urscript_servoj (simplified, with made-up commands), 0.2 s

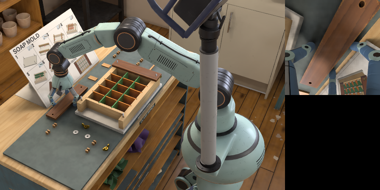R joints -11 51 64 -1 57 12, 614 129 26, 0 1 -100, 100 0 0, 86, tips 0 -51 147, 44 25 147, -44 25 146. Torso joints 280. Base. Camera -285 1069 1168, 35 -66 -66, -88 -48 1
servoj([-0.1968, 0.8859, 1.1223, -0.0173, 1.0001, 0.2014])
rq_move(102)
set_thumb([0.000, -0.051, 0.147])
set_index([0.044, 0.025, 0.147])
set_middle([-0.044, 0.025, 0.146])
set_torso([0.280])
set_base([0.000, 0.000, 0.0000])

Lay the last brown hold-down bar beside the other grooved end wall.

servoj([-0.1971, 0.8851, 1.1228, -0.0172, 1.0006, 0.2016])
rq_move(144)
set_thumb([0.000, -0.039, 0.147])
set_index([0.034, 0.019, 0.147])
set_middle([-0.033, 0.019, 0.147])
